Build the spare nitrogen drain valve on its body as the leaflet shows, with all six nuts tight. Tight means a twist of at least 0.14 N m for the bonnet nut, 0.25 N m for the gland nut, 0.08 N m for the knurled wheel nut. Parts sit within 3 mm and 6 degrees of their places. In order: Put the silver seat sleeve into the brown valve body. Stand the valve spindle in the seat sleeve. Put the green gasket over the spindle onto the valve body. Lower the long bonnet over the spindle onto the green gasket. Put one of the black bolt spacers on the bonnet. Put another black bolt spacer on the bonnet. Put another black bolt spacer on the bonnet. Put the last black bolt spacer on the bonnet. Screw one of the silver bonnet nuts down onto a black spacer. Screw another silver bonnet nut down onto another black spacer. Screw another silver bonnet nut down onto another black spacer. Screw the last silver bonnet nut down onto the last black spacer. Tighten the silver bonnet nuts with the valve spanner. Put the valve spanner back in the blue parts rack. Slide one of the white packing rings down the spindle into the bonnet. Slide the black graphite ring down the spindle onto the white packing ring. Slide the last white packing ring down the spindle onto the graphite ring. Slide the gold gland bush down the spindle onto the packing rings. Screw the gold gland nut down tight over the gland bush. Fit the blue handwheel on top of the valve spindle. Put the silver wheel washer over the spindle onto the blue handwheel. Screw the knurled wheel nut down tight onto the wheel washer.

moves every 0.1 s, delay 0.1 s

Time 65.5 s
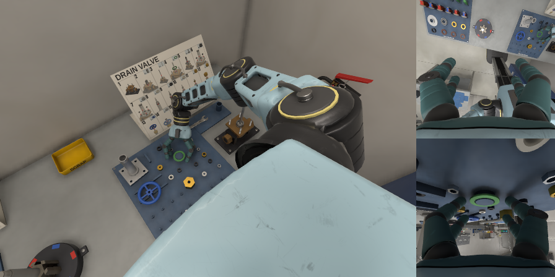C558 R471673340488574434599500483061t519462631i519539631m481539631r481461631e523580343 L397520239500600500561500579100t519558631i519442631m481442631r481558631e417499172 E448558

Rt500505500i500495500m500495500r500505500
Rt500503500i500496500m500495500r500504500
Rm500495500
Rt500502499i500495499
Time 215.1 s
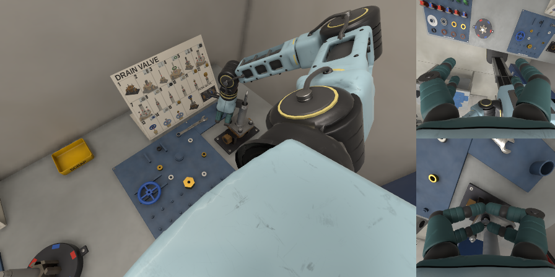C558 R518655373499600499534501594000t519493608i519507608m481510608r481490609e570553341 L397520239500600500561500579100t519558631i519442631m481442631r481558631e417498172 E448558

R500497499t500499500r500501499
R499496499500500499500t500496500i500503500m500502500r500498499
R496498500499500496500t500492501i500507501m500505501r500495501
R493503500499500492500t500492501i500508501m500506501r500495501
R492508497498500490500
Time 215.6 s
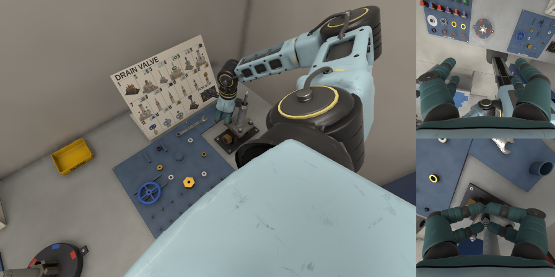C558 R517654373502600498534501594006t519488609i519511608m481512609r481488609e568554342 L397520239500600500561500579100t519558631i519442631m481442631r481558631e417498173 E448558

R495511493497500489500
R506509489
R518504489r500499500
R522501498
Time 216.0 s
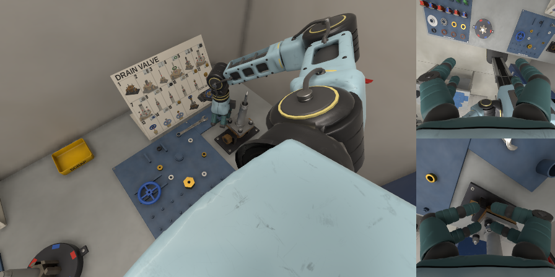C558 R517657371512599495534500594015t519484609i519515609m481516609r481485609e565557344 L397520239500600500561500579100t519558631i519442631m481442631r481558631e417498172 E448558

R517500506
R499499512m500496499 L503499496
R483499511m500499499e483506508
R479499501
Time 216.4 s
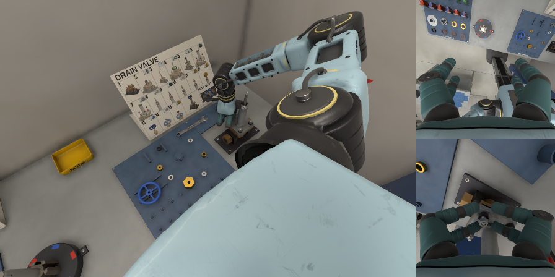C558 R520658374513599495534500594015t519484609i519515609m481516609r481484610e563557345 L397520239500600500561500579100t519558631i519442631m481442631r481558631e416499173 E448558

R484499492
R503500485
R518499486
R522498496
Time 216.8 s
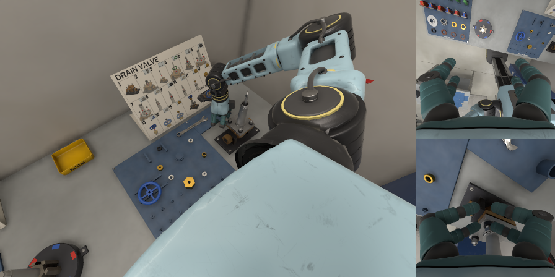C558 R518658371513599496534500594015t519484609i519515609m481516609r481484609e565556344 L397521239500600500561500579100t519558631i519442631m481442631r481558631e418498172 E448558

R517499505
R498499512m500497499
R482500511
R478500501
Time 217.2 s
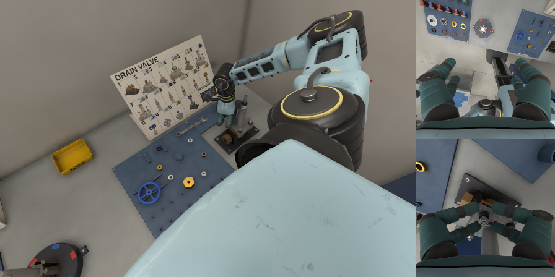C558 R520658374513599495534500594015t519484609i519515609m481516609r481484610e563557345 L397520239500600500561500579100t519558631i519442631m481442631r481558631e416499173 E448558

R485499491
R503499485
R519499486
R523499496
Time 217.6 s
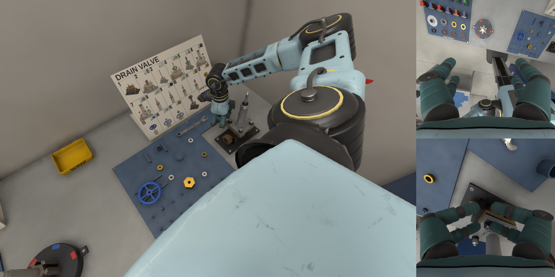C558 R517658371513599496534500594015t519484609i519515609m481516609r481484609e565556343 L397521239500600500561500579100t519558631i519442631m481442631r481558631e418498172 E448558

R517500505
R498499512
R482499512
R478500502
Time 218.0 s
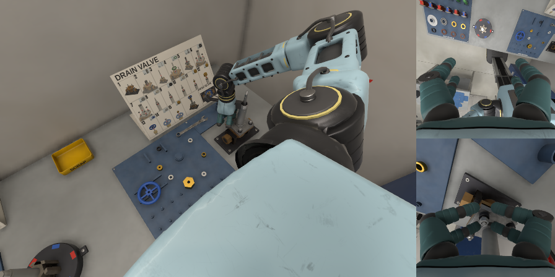C558 R520658374513599495534500594015t519484609i519515609m481516609r481484610e563557345 L397520239500600500561500579100t519558631i519442631m481442631r481558631e416499173 E448558

R485499492
R503500484
R519499485
R522499496
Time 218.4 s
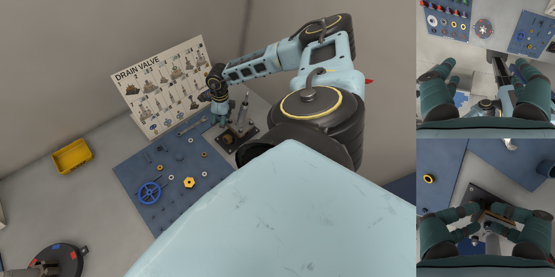C558 R517658371513599496534500594015t519484609i519515609m481516609r481484609e565556343 L397521239500600500561500579100t519558631i519442631m481442631r481558631e418498172 E448558

R517500505
R498499512
R482499511
R479500501
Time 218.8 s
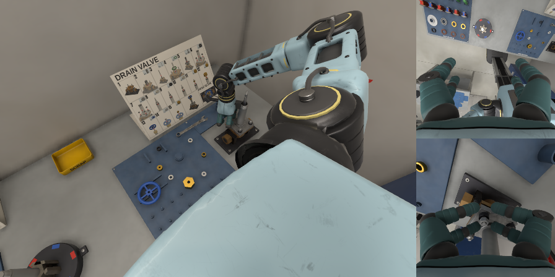C558 R520658374513599495534500594015t519484609i519515609m481516609r481484610e563557345 L397520239500600500561500579100t519558631i519442631m481442631r481558631e416499173 E448558

R485499491
R503499485
R518499486
R523499497
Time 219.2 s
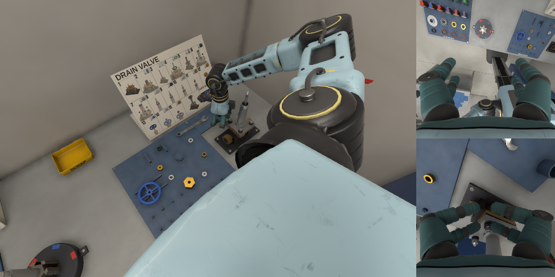C558 R517658371513599496534500594015t519484609i519515609m481516609r481484609e565557343 L397521239500600500561500579100t519558631i519442631m481442631r481558631e418498172 E448558

R518500505
R498499512
R482499511
R478500501
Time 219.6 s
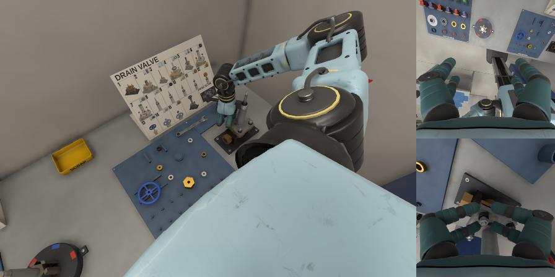C558 R520658374513599495534500594015t519484609i519515609m481516609r481484610e563557345 L397520239500600500561500579100t519558631i519442631m481442631r481558631e416499173 E448558

R485499492
R503500485
R519499486
R522499496
